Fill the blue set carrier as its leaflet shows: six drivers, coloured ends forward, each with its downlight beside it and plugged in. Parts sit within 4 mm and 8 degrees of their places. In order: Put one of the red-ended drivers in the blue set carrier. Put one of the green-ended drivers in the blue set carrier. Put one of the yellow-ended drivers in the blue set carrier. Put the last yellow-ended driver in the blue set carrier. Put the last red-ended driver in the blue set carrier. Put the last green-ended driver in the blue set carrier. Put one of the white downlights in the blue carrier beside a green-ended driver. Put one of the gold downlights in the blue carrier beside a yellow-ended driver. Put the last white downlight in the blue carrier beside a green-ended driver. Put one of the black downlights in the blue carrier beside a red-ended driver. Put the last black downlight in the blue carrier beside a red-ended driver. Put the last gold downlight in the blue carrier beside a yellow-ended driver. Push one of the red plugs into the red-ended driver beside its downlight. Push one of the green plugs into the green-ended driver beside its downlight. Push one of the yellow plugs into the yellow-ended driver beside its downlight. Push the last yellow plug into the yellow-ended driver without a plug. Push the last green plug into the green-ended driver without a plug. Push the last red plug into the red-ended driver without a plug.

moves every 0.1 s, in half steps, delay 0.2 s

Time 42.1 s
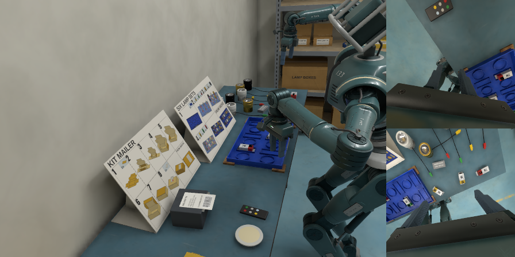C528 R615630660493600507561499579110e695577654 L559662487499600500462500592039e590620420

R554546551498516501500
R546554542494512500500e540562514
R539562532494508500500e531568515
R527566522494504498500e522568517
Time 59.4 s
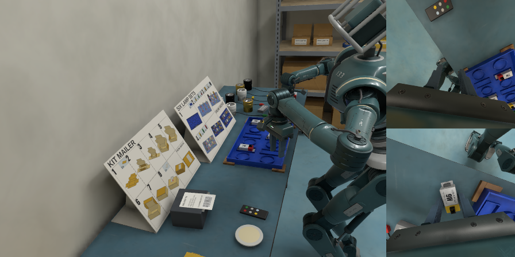C528 R606699629500600500515500401039e672646666 L559662487499600500462500592039e590621420

R500500500500500500495
hold
hold
hold
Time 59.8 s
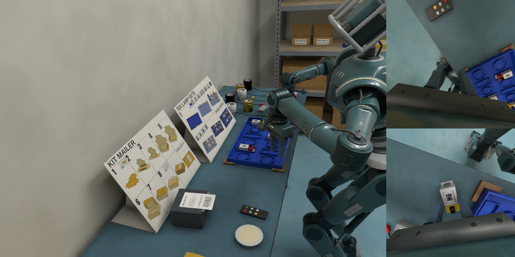C528 R606699629500600500515500401032e672646666 L559662487499600500462500592039e590621420

R500500500500500500495
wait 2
R500486500500494500500
R500466500500488500500
R500442500500478500500
R499432498500470500500
R497442495501464498500
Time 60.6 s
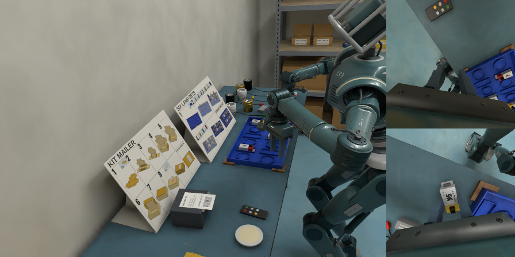C528 R606694629500600500521500402032e671643667 L559662487499600500462500592039e590621420

R494464492501462498500
R493482490500462500500
R493496490500464500500
R491500487500462500500
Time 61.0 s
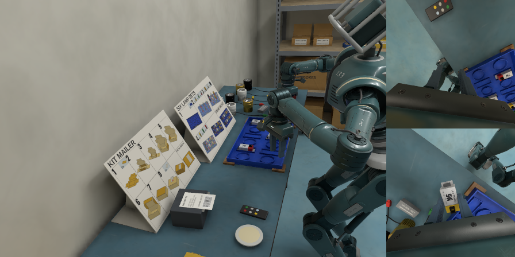C528 R605684628500600500546500411032e668642667 L559662487499600500462500592039e590621420

R491500487500462500500
R491500489500462500500
R491500489500462500500
R493500490500464500500
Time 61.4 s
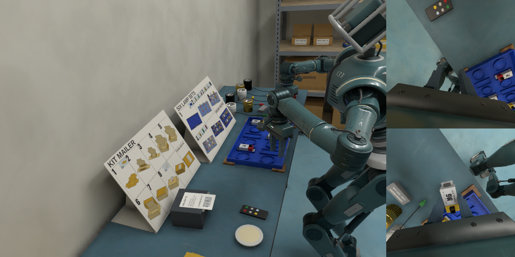C528 R604683625500600500568500427032e664643667 L559662487499600500462500592039e590621420

R493500488500464500500
R491500487500462500500
R491500489500462500500
R493500490500462500500
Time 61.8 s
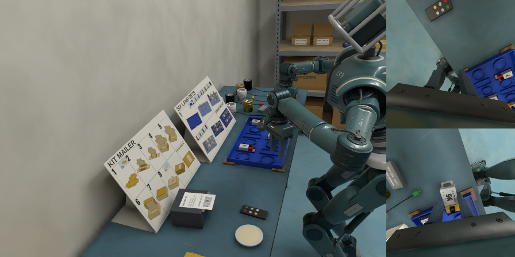C528 R602683623500600500584500446032e662643666 L559662487499600500462500592039e590621420

R493500488500462500500
R491498487500464500500
R491500489500462500500
R493500490500462500500
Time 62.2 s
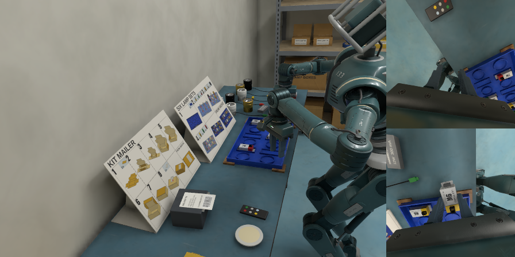C528 R601683620500600501597500475032e658644665 L559662487499600500462500592039e590621420

R493500488500462500500
R491498487500462500500
R491498487500462500500
R493500488500462500500
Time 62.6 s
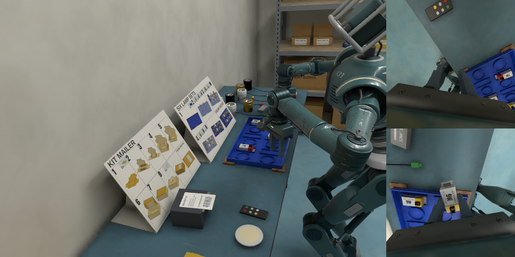C528 R599683618500600501600500499032e656644665 L559662487499600500462500592039e590621420

R493500488500462500500
R491500489500462500500
R491500489500464500500
R493500490500464500500
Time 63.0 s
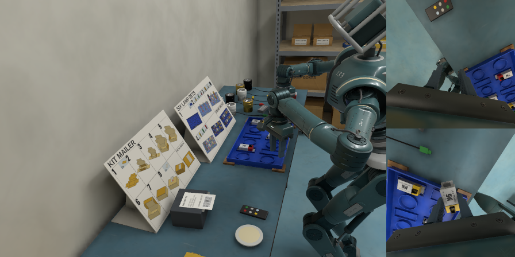C528 R598683615500600501596500527032e653645664 L559662487499600500462500592039e590621420

R493500488500462500500
R491500487498462499500
R491500487500462500500
R493500488500462500500
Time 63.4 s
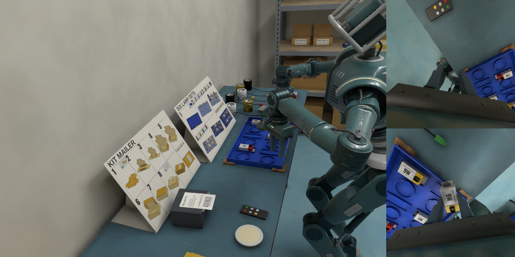C528 R596683613500600501585500553032e649645663 L559662487499600500462500592039e590621420

R493500488500462500500
R491504489500464500500
R491512489500464500500
R493528488500464500500
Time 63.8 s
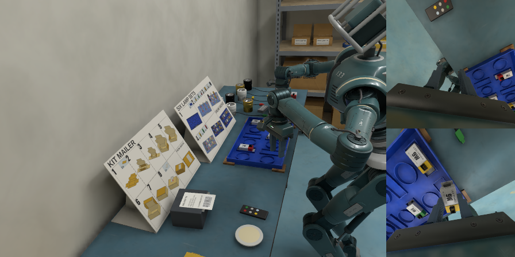C528 R594683611500600500567500574032e646645662 L559662487499600500462500592039e590621420

R493544488500468500500
R494542492500476500500
R495532494500484500500
R499516498500492500500
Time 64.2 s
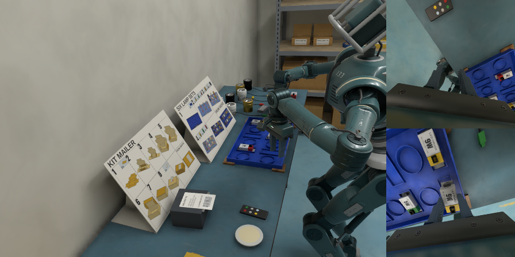C528 R592690608500600500544500590032e644647660 L559662487499600500462500592039e590621420

hold
hold
hold
hold
R500502500
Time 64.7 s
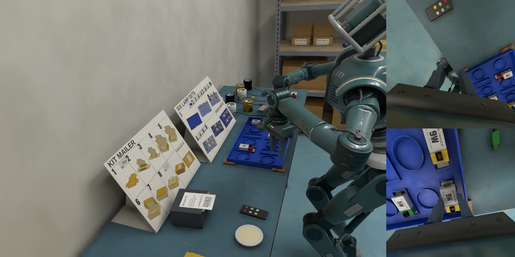C528 R592693608500600500539500592032e644648660 L559662487499600500462500592039e590621420

R498506499500498500500
R498512499
R500516500
R500516500
R499514502
